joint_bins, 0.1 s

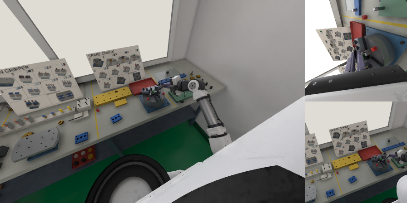R joints 107 63 -73 107 95 -59 61, 687 -348 1009, 83 26 -50, -48 -15 -87, 7. Torso joints 666. Base. Head -26 49. Camera 240 -34 1455, 60 -29 -75, -44 -90 0

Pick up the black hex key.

128 128 128 128 128 128 127 1 128 128 128 128 128 128
